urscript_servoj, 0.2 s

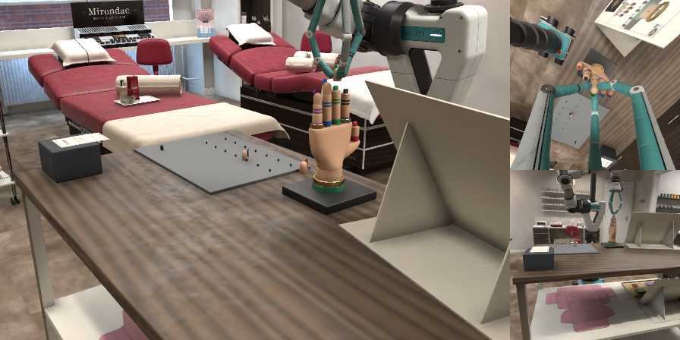R joints 124 21 -88 97 -63 98 -99, 417 41 1116, 1 1 -100, 100 -4 1, 11, tips 0 -13 198, 10 5 198, -10 6 198. Torso joints 280. Base. Camera 1196 757 1285, -59 -74 -33, -78 63 -2
servoj([2.1558, 0.3628, -1.5372, 1.6886, -1.1012, 1.7075, -1.7341])
rq_move(239)
set_thumb([0.000, -0.013, 0.198])
set_index([0.010, 0.005, 0.198])
set_middle([-0.010, 0.006, 0.198])
set_torso([0.280])
set_base([0.000, 0.000, 0.0000])

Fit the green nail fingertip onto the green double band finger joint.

servoj([2.1529, 0.3645, -1.5387, 1.6908, -1.1038, 1.7050, -1.7345])
rq_move(255)
set_thumb([0.000, -0.002, 0.194])
set_index([-0.004, -0.005, 0.192])
set_middle([0.004, -0.004, 0.191])
